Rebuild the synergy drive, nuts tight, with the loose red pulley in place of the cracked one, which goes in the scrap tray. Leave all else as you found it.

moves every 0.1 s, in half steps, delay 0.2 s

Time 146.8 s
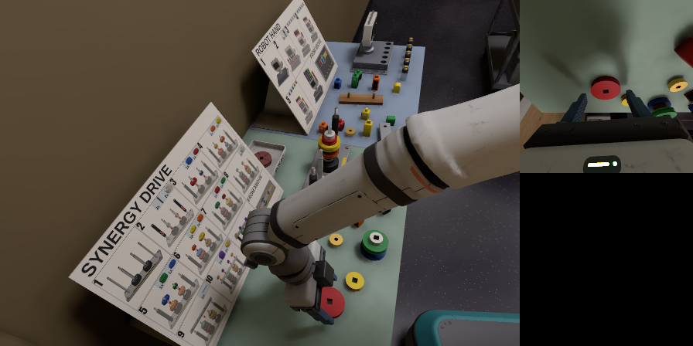C547 R512653305543590492518500598072e558543300

R500506500500500500460
R500500500500500500460
R500498500500502500460
R500498500500502500490
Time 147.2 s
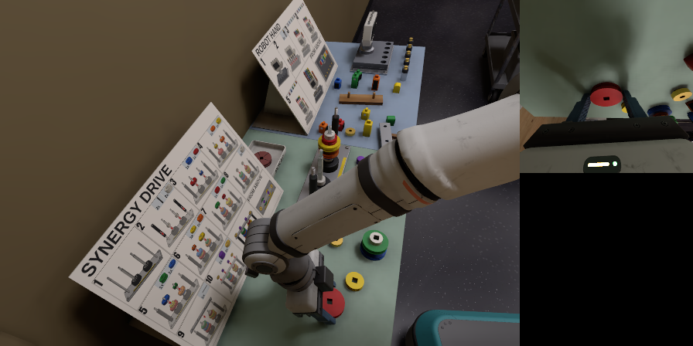C547 R512655305543590492517500599057e557544300

R500500500500500500490
R500500500500500500490
hold
hold
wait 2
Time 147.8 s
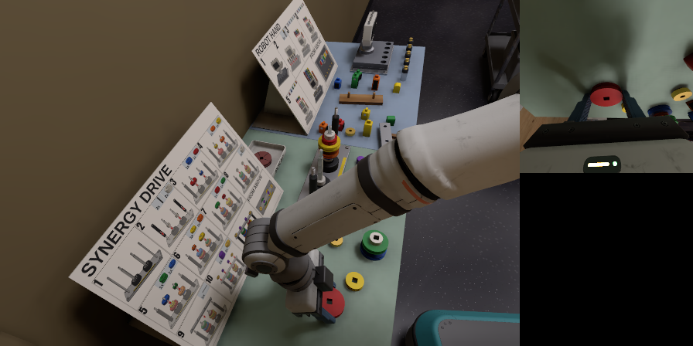C547 R512655305543590492517500598056e557544300

R500478500
R501454503
R501422507502502501500
R502406516500504500500
R501396529500506500500
R502400544500506500500
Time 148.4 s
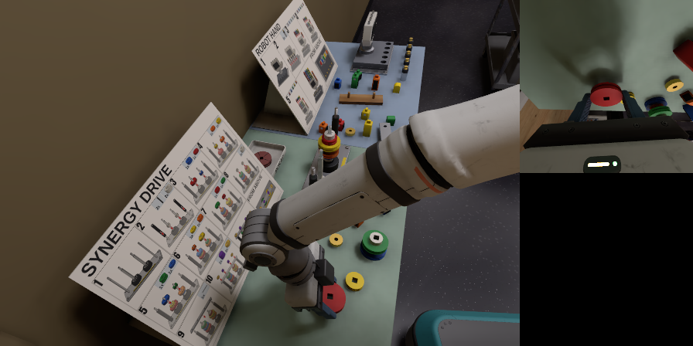C547 R512645306543590492518500598056e562537301

R504408560500508500500
R504420575500508500500
R503434588500508500500
R505446595501508498500
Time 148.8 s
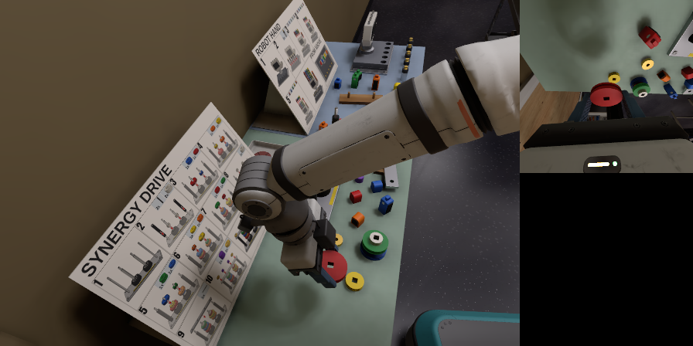C547 R513625315542590490523500597056e569530306

R505458599501510498500
R505468605500510500500
R506478608500508500500
R505484610500508500500
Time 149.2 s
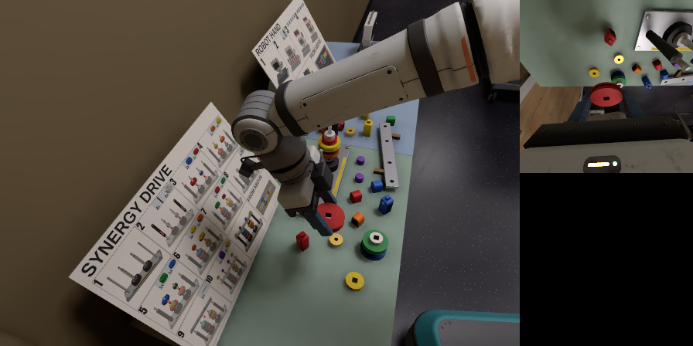C547 R514615334542590487529500596056e572530315

R505490610502508501500
R505496610502508501500
R506500608500506500500
R504508601500504500500
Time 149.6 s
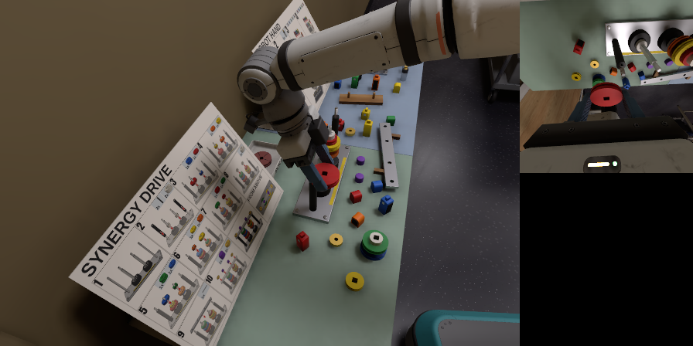C547 R516612356540590485535500594056e571536327

R503516579
R501522550502502501500
R502516522
R501508507
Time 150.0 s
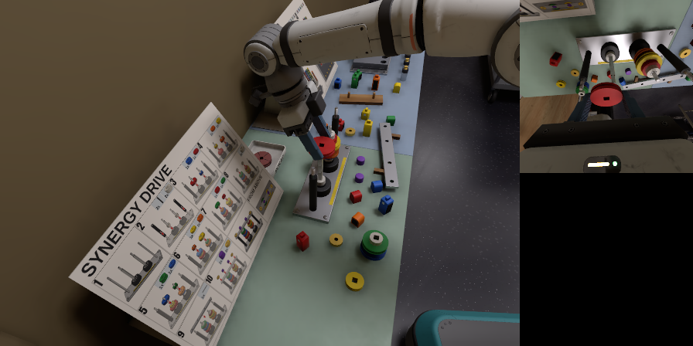C547 R517614375540590484537501593056e570545336

hold
hold
R501516498
R501534498500498500500
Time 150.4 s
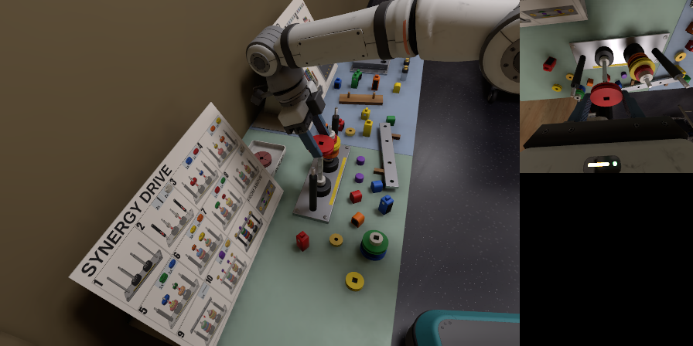C547 R517616376540590484538500593056e570546336

R501546498
R500546500
R500548500
R500550500
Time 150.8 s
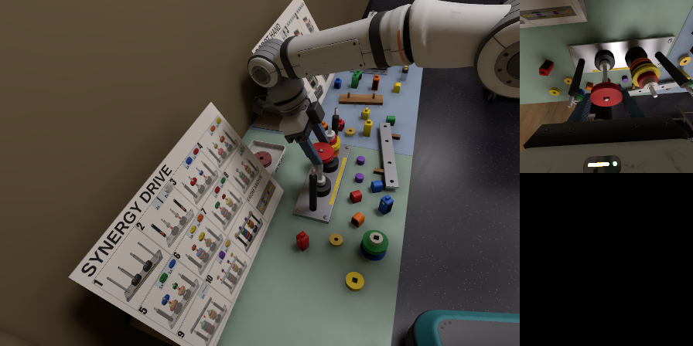C547 R517623376540590484537500593056e569548337

R500550500
R500546500
R500548500
R500548500
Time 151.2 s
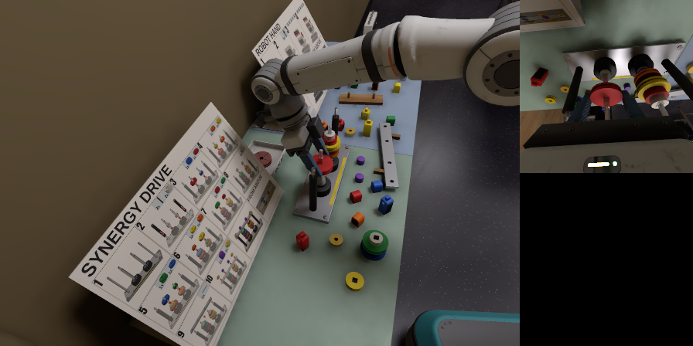C547 R517633376540590484537500593056e567551338

R500540500
R500532500
R500518500
hold
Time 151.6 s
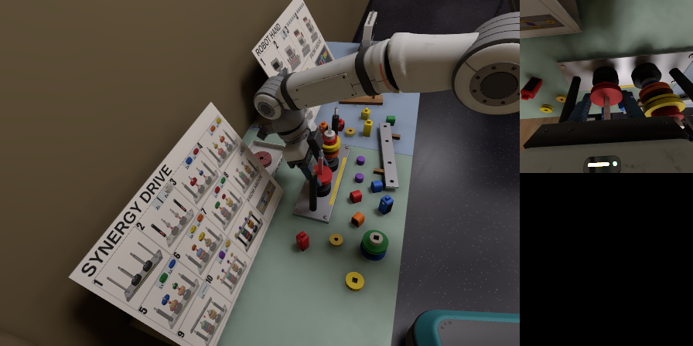C547 R517642376540590484537500593056e566555339

hold
R500504500500500500516
hold
hold
hold
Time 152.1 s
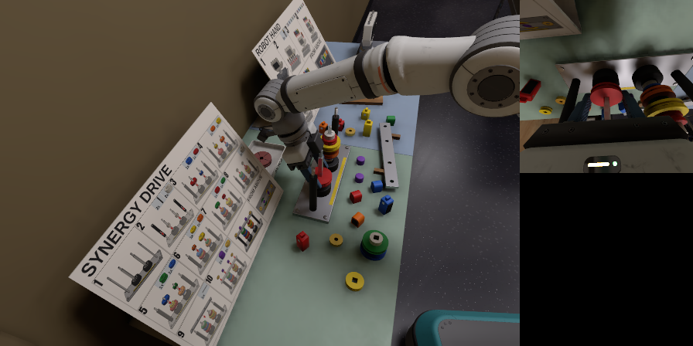C547 R517642376540590484537500593057e565555339

hold
hold
R500488500
R500466500
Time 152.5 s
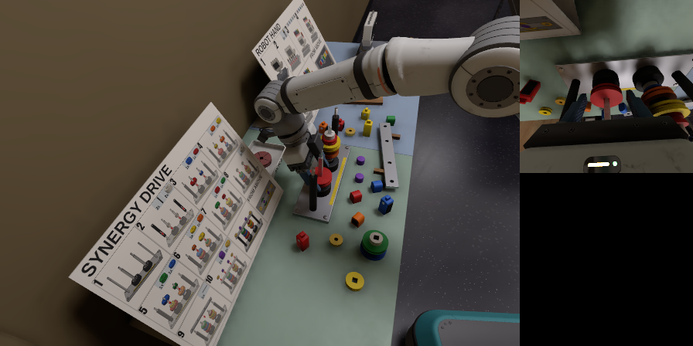C547 R517643376540590484537500593072e565555339

R500444500
R500430500
R500426500
R500424500
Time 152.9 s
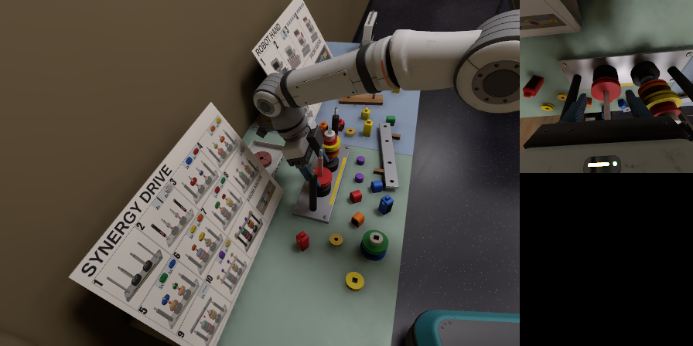C547 R517635376540590484537500593072e567551338

R502426494498500499480
R504426489
R508440464
R512458427
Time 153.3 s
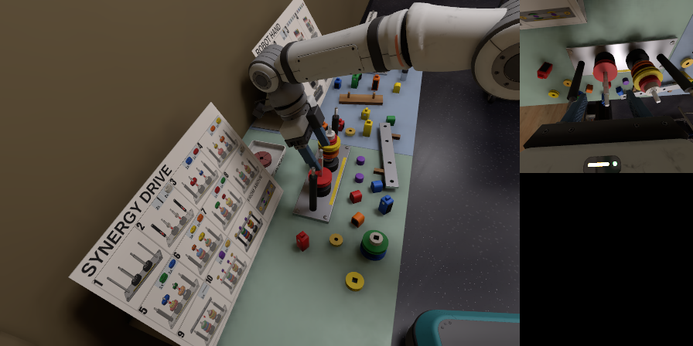C547 R517620376540590484537500593070e570546336

R517478393
R521490379
R523502380
R522512382
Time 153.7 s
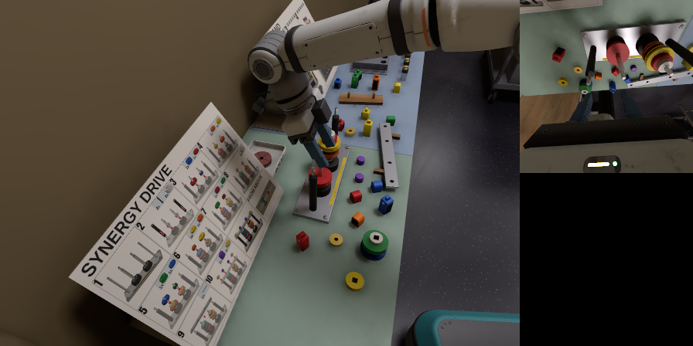C547 R519613360540590484537500593052e574532325

R520524381500502500500
R519536383
R519552393
R517570405
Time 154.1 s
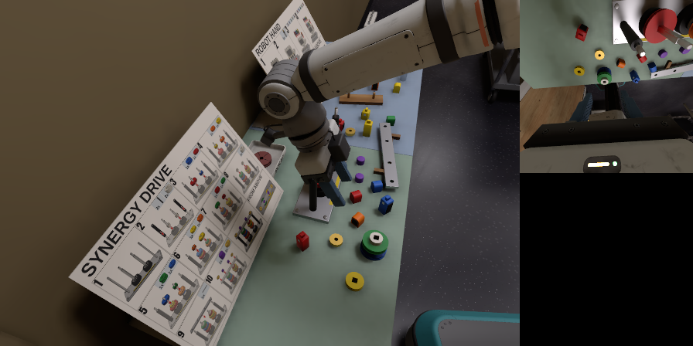C547 R523616336540590484537500593052e578524314

R514588424
R511604442
R506600464
R503586482
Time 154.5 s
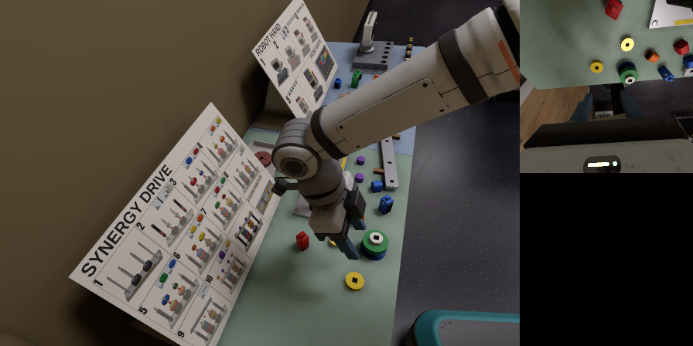C547 R526632318540590484537500593052e574526308

R500556494
R501526498
hold
hold
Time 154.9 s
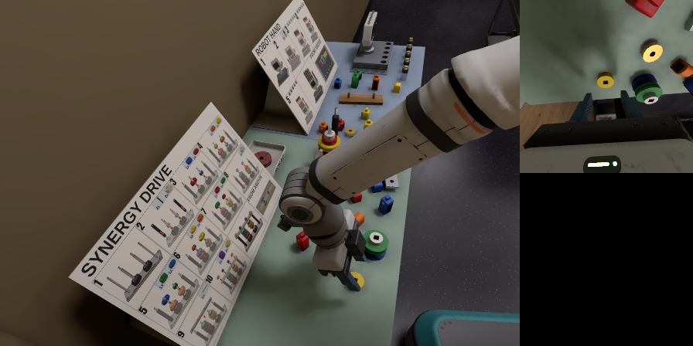C547 R526647315540590484538500593052e569531308

hold
R500520500
R502538501
R502544501
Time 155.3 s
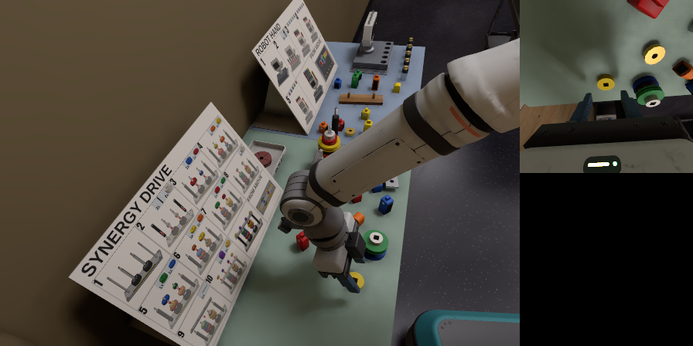C547 R526647315540590484538500593052e568532308

R499534502
R500518500
hold
hold
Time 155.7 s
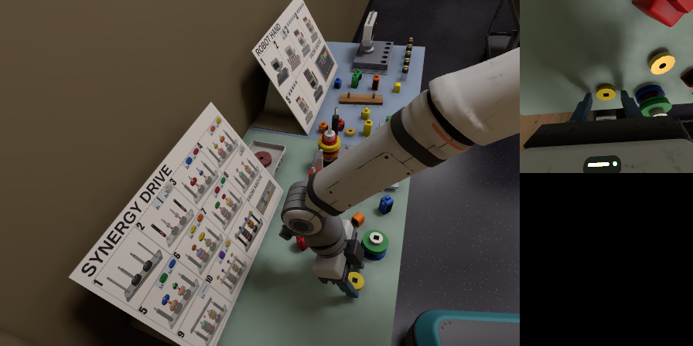C547 R526655315540590483538500593052e565536309

R500498500502500501460
R500500500500500500460
R500500500500500500460
hold
